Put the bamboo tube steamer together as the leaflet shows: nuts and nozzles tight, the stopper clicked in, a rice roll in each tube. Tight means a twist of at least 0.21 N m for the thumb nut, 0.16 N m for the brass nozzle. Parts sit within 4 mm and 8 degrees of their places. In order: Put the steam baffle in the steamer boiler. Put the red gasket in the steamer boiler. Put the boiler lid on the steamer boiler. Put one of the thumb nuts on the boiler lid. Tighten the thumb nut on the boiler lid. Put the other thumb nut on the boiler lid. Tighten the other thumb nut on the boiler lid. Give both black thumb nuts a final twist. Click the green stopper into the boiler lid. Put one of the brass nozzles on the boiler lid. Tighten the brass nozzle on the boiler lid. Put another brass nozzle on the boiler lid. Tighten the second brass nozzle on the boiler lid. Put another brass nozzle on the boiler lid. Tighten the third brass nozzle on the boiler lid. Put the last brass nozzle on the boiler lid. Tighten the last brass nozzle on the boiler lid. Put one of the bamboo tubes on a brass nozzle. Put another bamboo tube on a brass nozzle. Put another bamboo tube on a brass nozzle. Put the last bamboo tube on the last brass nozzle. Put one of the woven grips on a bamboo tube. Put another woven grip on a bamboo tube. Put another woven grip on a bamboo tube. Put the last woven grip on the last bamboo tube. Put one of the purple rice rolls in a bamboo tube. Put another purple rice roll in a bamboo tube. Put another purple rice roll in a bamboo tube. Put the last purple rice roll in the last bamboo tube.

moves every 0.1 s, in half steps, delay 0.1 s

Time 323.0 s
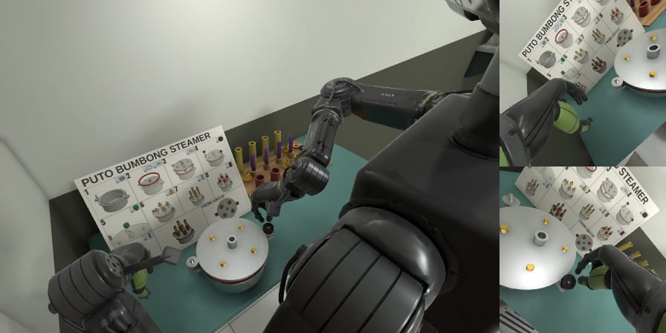C538 R503637364499600500423499563000t510541625i525554623m506544570r490541562l479541556e557575416 L438626316501600500536500407036t515479624i524428625m507428625r490460566l479461560e484632262

Rt505499498i495502499
Rt505499499i495502500
Rt504500499i495501500
Rt504500500
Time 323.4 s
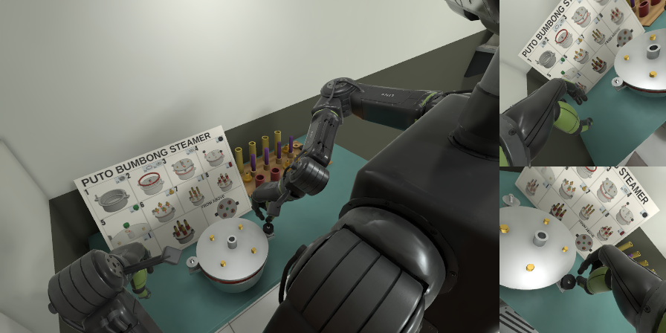C538 R503637364499600500423499563000t516540623i519556623m506544570r490541562l479541556e557575416 L438626316501600500536500407036t515479624i524428625m507428625r490460566l479461560e484632262

Rt500487502i497512503
Rt499484502i498515503
Rt498484502i498514502
R504500498t495489501i504506500
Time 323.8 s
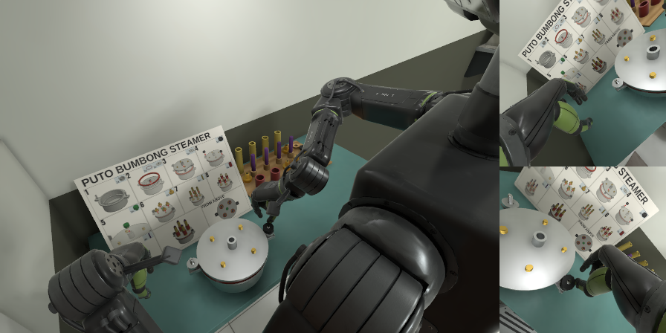C538 R503637365499600500423499564009t516533624i515568625m506544570r490541562l479541556e558575416 L438626316501600500536500407036t515479624i524428625m507428625r490460566l479461560e484632262

R504500496t488496501i511500500
Rt484504500i516494500
Rt485508499i514492500
Rt493509499i506491499
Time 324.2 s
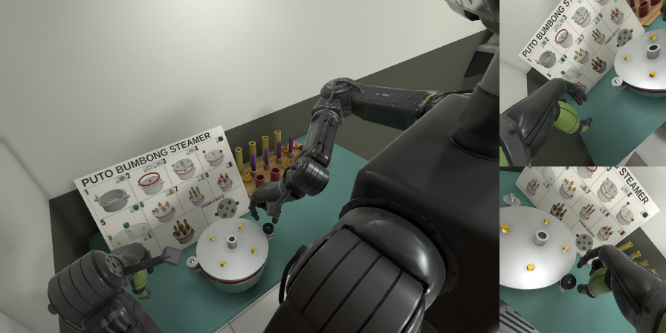C538 R503637364499600500423499563015t501527625i528568626m506544570r490541562l479541556e557575416 L438626315501600500536500407036t515479624i524428625m507428625r490460566l479461560e484632262

Rt502511500i498490499
Rt509512500i494488497
Rt511508501i494492498
hold
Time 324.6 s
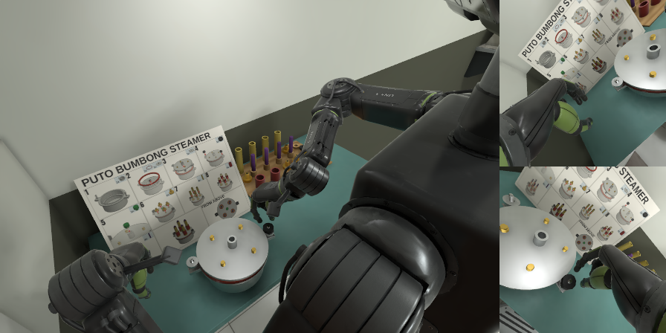C538 R503637364499600500423499563000t503539625i528555624m506544570r490541562l479541556e557575416 L438626316501600500536500407036t515479624i524428625m507428625r490460566l479461560e484632262

Rt504501500
Rt502500500i500501500
Ri499501500
Rt501499500
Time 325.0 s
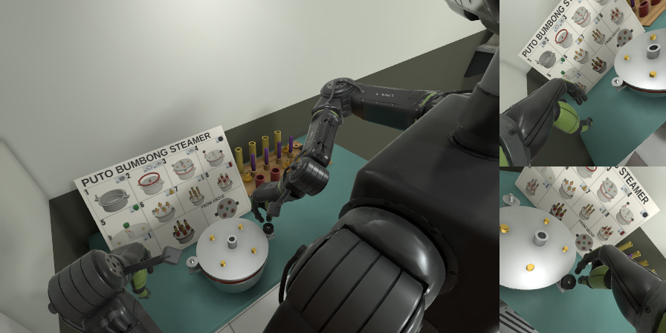C538 R503637364499600500423499563000t509541625i525554623m506544570r490541562l479541556e557575416 L438626316501600500536500407036t515479624i524428625m507428625r490460566l479461560e484632262

Rt502499499
Ri499501500
Ri499501500
Rt493491500i502510502
Rt491489501i504511502
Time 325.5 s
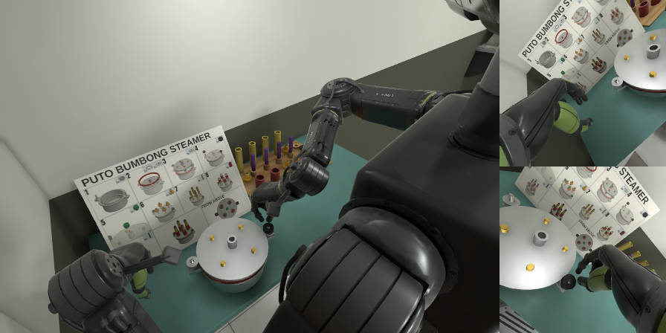C538 R503637364499600500423499563000t511541624i524555623m506544570r490541562l479541556e557575416 L438626316501600500536500407036t515479624i524428625m507428625r490460566l479461560e484632262

Rt491489501i505511502
Rt494494501
Rt495499500i503501500
Rt495503499i504498500
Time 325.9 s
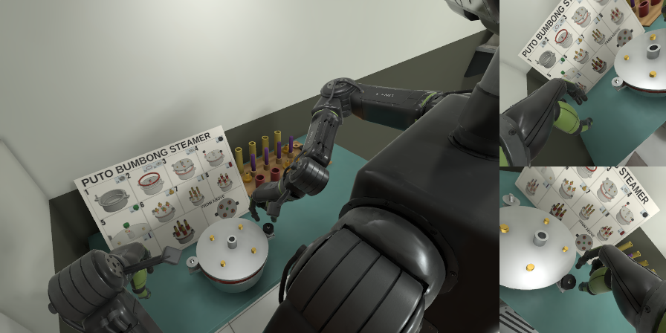C538 R503637364499600500423499563012t501529625i529567625m506544570r490541562l479541556e557575416 L438626316501600500536500407036t515479624i524428625m507428625r490460566l479461560e484632262

Rt496504499i504496500
Rt499504499i502495500
Rt504506500i498493499
Rt508510500i494490498
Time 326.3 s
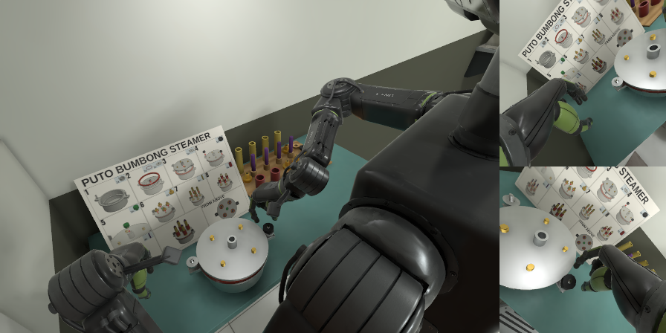C538 R503637364499600500423499563007t496532624i533564625m506544570r490541562l479541556e557575416 L438626316501600500536500407036t515479624i524428625m507428625r490460566l479461560e484632262

Rt510511500i493489497
Rt508505501i495494499
Ri498499500
Rt503499500
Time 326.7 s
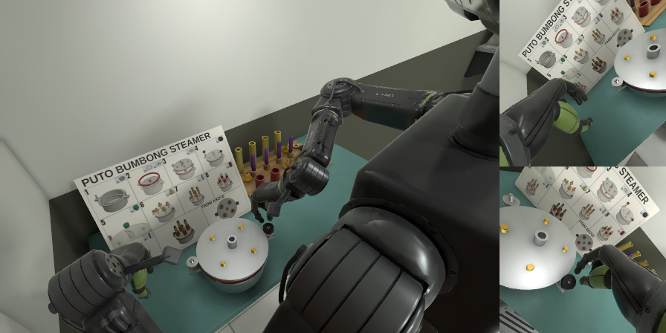C538 R503637364499600500423499563000t506542625i526552623m506544570r490541562l479541556e557575416 L438626316501600500536500407036t515479624i524428625m507428625r490460566l479461560e484632262

hold
Ri499501500
Rt501499500
hold
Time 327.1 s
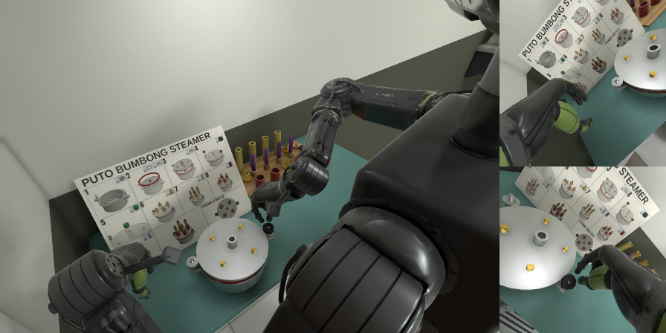C538 R503637364499600500423499563000t509541625i525554623m506544570r490541562l479541556e557575416 L438626316501600500536500407036t515479624i524428625m507428625r490460566l479461560e484632262

Ri499501500
hold
Rt497500500i500502500
Rt493494500i504507501
Rt490489500i507511502
Rt493489500i505511502
Rt500490500i498509501
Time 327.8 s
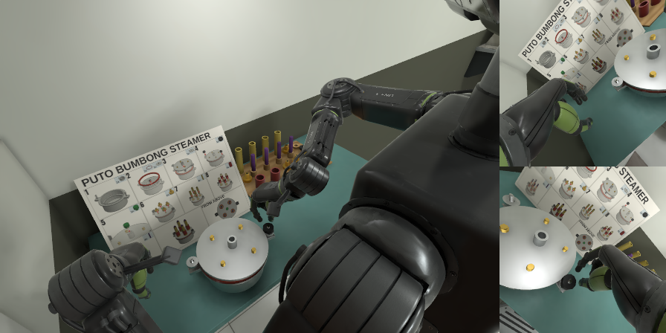C538 R503637364499600500423499563002t503536625i527561624m506544570r490541562l479541556e557575416 L438626316501600500536500407036t515479624i524428625m507428625r490460566l479461560e484632262

Rt508492500i491507500
Rt512494500i487505500
Rt499500500i501500500
Rt501500500i499500500m500500502r500500501
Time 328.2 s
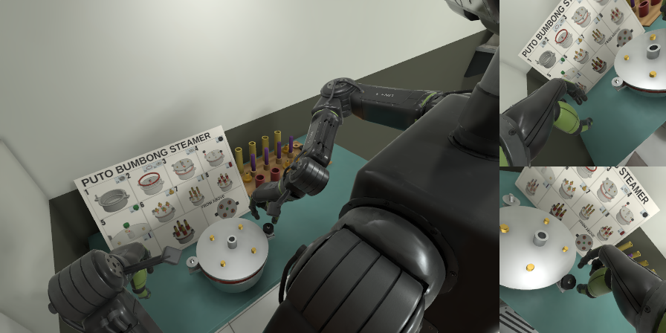C538 R503637364499600500423499563018t508525625i521571625m506544570r490541562l479541556e557575416 L438626316501600500536500407036t515479624i524428625m507428625r490460566l479461560e484632262

Rt506498499i497500500m500499504r500499503l500500502
hold
Rt506510499i495498500r500500503l500498503
Rt502506500i497496500
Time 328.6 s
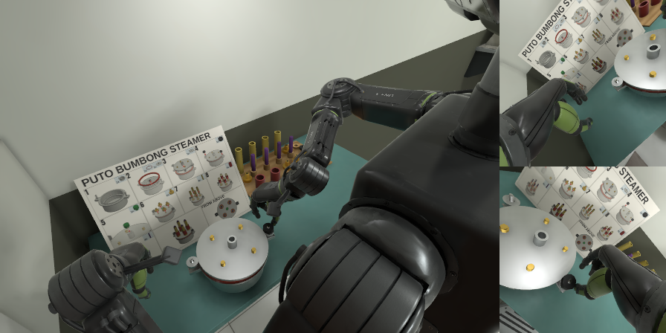C538 R503637364499600500423499563019t513524625i518572626m506543573r490540565l479541558e557575416 L438626316501600500536500407036t515479624i524428625m507428625r490460566l479461560e484632262

Ri498495500
Rt501505500i499494500
Ri500494500
Rt501506500i501493500
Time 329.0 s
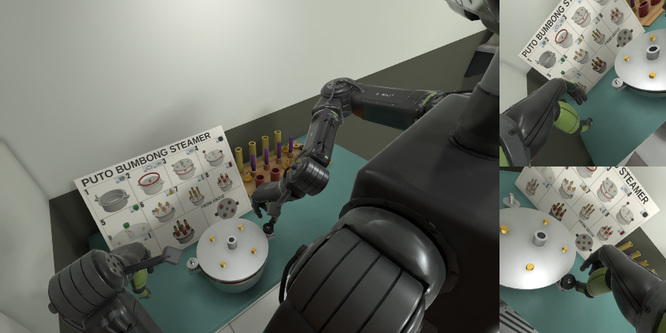C538 R503637364499600500423499563011t514529625i515567626m506543574r490540566l479539560e558575416 L438626316501600500536500407036t515479624i524428625m507428625r490460566l479461560e484632262

Rt501506500i501493500
Rt501506500i501493500
Rt501506500i501493500
Rt501506500i501493500
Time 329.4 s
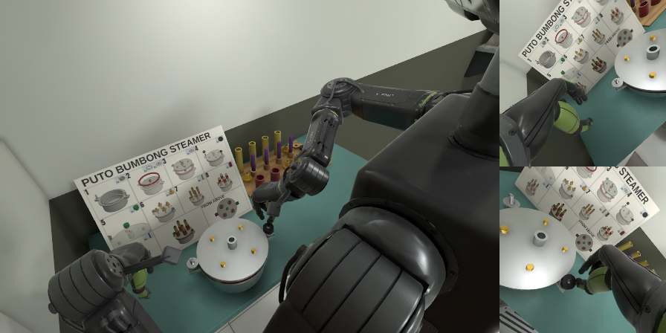C538 R503637364499600500423499563000t514537625i516559626m506543574r490540566l479539560e557575416 L438626316501600500536500407036t515479624i524428625m507428625r490460566l479461560e484632262

Rt501504499i501494499
Rt501512496i502487496m500500499r500500498l500500499
Rt502523490i504477489m500500497r500500497l501500497
Rt504532483i506468482
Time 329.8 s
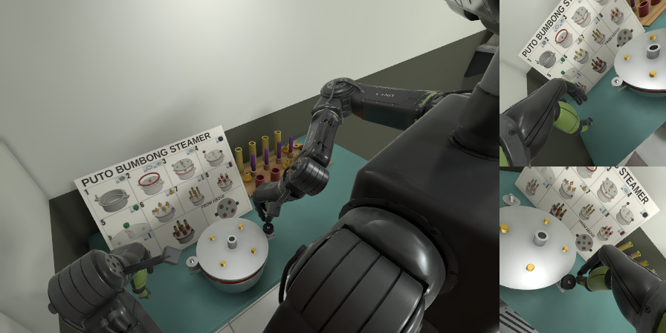C538 R503637364499600500423499563000t515541625i517552626m506543574r490540566l479539559e557575416 L438626316501600500536500407036t515479624i524428625m507428625r490460566l479461560e484632262

Rm500500497r500500497l501501497
Rt505531484m500500497r500500497l501500497
Rm500500497l500500498
Rm500500497r500500497l500500498
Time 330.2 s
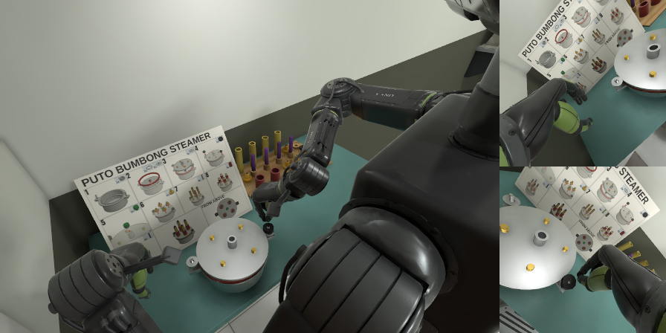C538 R503637364499600500423499563000t512544623i517550625m506543569r491540562l479539555e557575416 L438626316501600500536500407036t515479624i524428625m507428625r490460566l479461560e484632262

Rm500500497l500500498
Rm500500497r500500497l500501498
Rm500500497r499501497l500501498
hold
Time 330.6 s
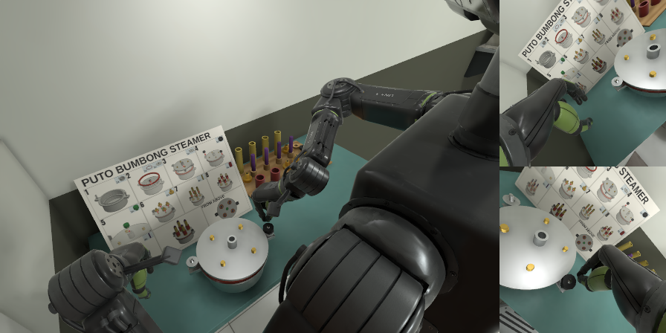C538 R503637364499600500423499563000t512544623i517550625m506543566r491540559l479540553e557575416 L438626316501600500536500407036t515479624i524428625m507428625r490460566l479461560e484632262

Rm500501498l500501499
Rr500501499l500501499
Rm500501499
Rm500501499r500501499
Rr500501499l500501500
Rr500501499
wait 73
R502498500500502500500
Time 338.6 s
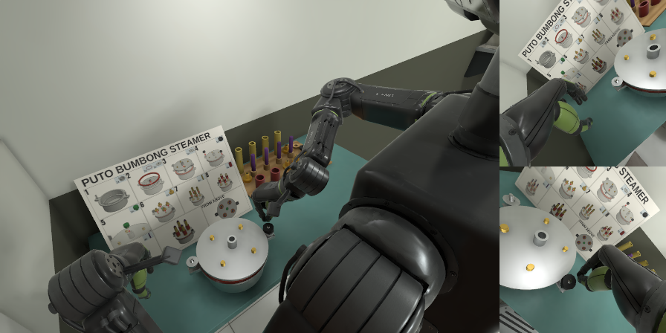C538 R503637364499600500423499563000t512544623i517550625m506545562r490543556l478542551e557575416 L438626316501600500536500407036t515479624i524428625m507428625r490460566l479461560e484632262

R502498500500504500500
R504498500500506500500
R504498500500508500500
R502498500500508502500
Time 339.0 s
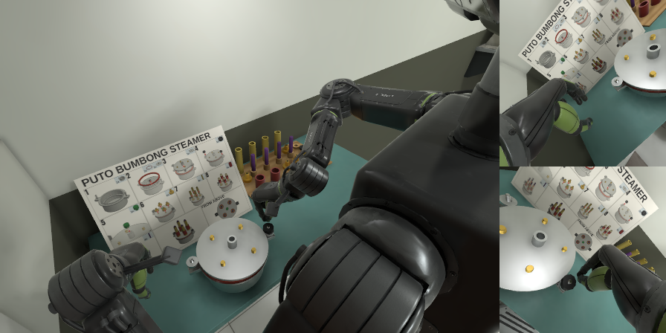C538 R503637365499600500425499566000t512544623i517550625m506545562r490543556l478542551e557575415 L438626316501600500536500407036t515479624i524428625m507428625r490460566l479461560e484632262

R502498500500508502500
R502498500500508500500
R502498498500508500500
R504500500500508500500
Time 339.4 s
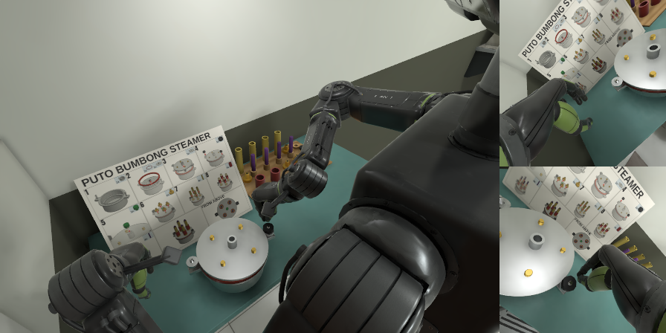C538 R503637365498600500429499571000t512544623i517550625m506545562r490543556l478542551e556576414 L438626316501600500536500407036t515479624i524428625m507428625r490460566l479461560e484632262

R504500500500508500500
R504498500500508500500
R502496500500508500500
R502498500500508500500
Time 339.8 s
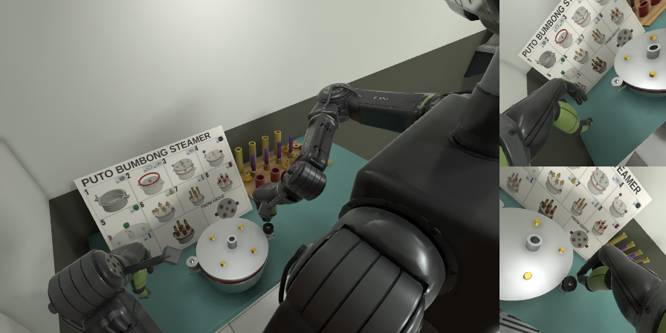C538 R503637364499600500434499575000t512544623i517550625m506545562r490543556l478542551e555577413 L438626316501600500536500407036t515479624i524428625m507428625r490460566l479461560e484632262

R502498500500508500500
R502498500500508500500
R502498500500508500500
R504498500500506500500
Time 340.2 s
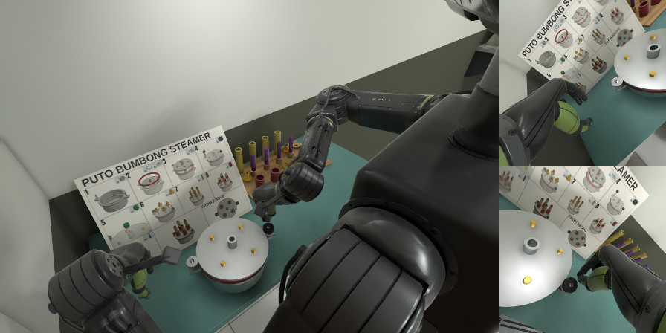C538 R503637364499600500438499579000t512544623i517550625m506545562r490543556l478542551e554578412 L438626316501600500536500407036t515479624i524428625m507428625r490460566l479461560e484632262

R504498500500506500500
R502498500500508500500
R502498500500508502500
R502498500500508502500
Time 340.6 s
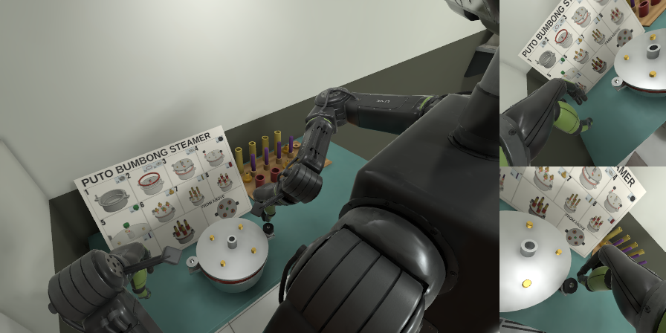C538 R503637365499600500443499582000t512544623i517550625m506545562r490543556l478542551e553579411 L438626316501600500536500407036t515479624i524428625m507428625r490460566l479461560e484632262

R502498498500508500500
R502498500500508500500
R502498500500508500500
R504498500500508500500
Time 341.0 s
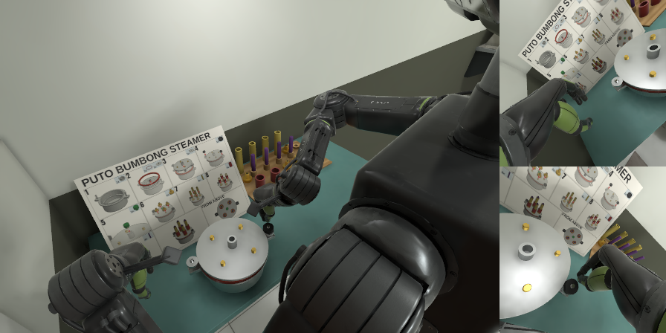C538 R503637365499600500448499585000t512544623i517550625m506545562r490543556l478542551e552580410 L438626316501600500536500407036t515479624i524428625m507428625r490460566l479461560e484632262

R504498500500508500500
R504500500500508500500
R502500500500506500500
R502498500
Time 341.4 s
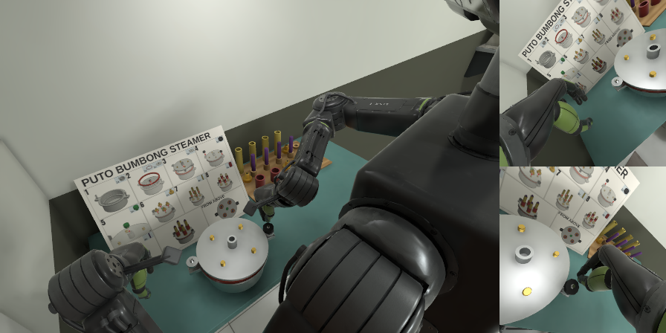C538 R503637364499600500453499588000t512544623i517550625m506545562r490543556l478542551e551582409 L438626316501600500536500407036t515479624i524428625m507428625r490460566l479461560e484632262

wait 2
Rt506527486i505473484m500500501
Rt505510495i502489494m500499504r500500503l501498502
Rt503485501i498516501m500500507r500499504l501497504
Rt503477502i498522501m500499510r500498508l501498507
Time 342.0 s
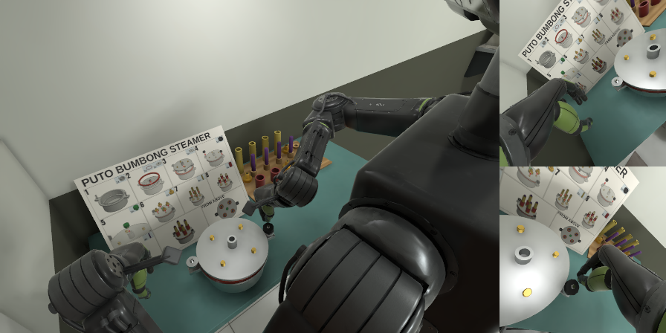C538 R503637364499600500453499588000t512544623i517551625m506545564r490543556l478542551e551582409 L438626316501600500536500407036t515479624i524428625m507428625r490460566l479461560e484632262

Rt501476502i497525501m500499508r500499504l500499506
Rt501474501i499516500m500499504
Rt502480499m500500502r500500502
Rt502484499l500500501
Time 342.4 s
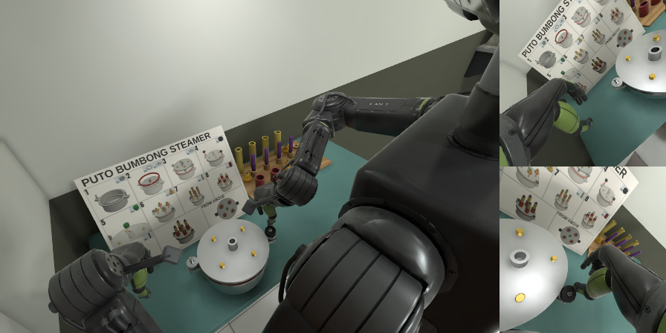C538 R503637365499600500453499588022t514523625i515576626m506543574r490541563l479539558e551582409 L438626316501600500536500407036t515479624i524428625m507428625r490460566l479461560e484632262

Rt502489499
Rr500500502
hold
Rt502494501
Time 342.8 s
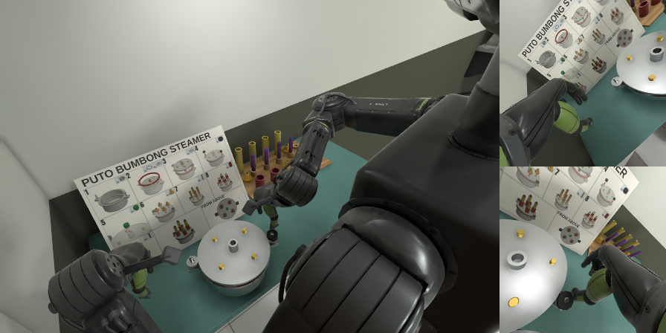C538 R503637365499600500453499588033t515513623i515578626m506544575r490541565l478539559e551582409 L438626316501600500536500407036t515479624i524428625m507428625r490460566l479461560e484632262

Rt502495501
hold
Rt502496501
Rt502497501
hold
Rt502498501
hold
Rt502498501
Rt502499500
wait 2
R502500498500488500500t503499500
R502498498500474500500t503500500
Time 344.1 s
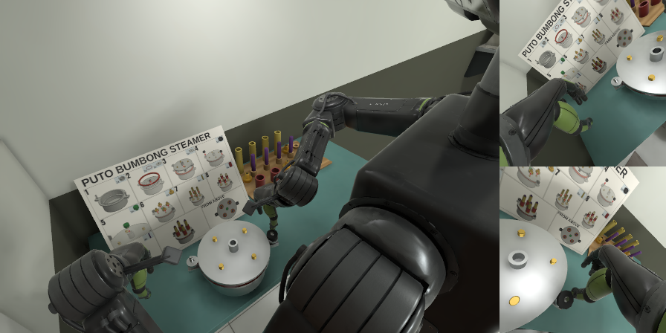C538 R503637365499600500453500588031t514514625i515578626m506544575r490541566l478539559e551582409 L438626316501600500536500407036t515479624i524428625m507428625r490460566l479461560e484632262

R504498500502466500500
R504498502502466502500
R502498502500468502500t499501500
R504498500500468500500t498501500e521478521
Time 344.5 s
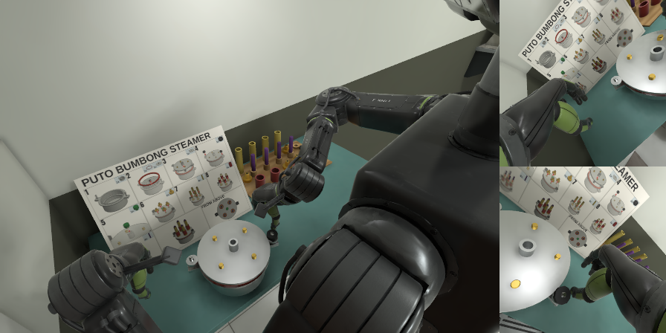C538 R503637364499600500434499576031t517515625i515578626m506544575r490541566l478539559e555579413 L438626316501600500536500407036t515479624i524428625m507428625r490460566l479461560e484632262

R504498500500468500500
R502498500500468500500
R502500500500466500500
R502496500500466502500
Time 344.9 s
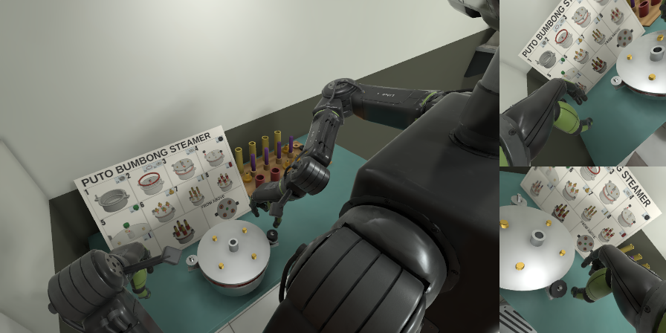C538 R503637364499600500418499558030t516516625i515578626m506544575r490541566l478539559e559575417 L438626316500600500536500407036t515479624i524428625m507428625r490460566l479461560e484631261

R504496502498468500500
R504498502498470500500e525482517
R502498500500482500500
R502498500500494500500
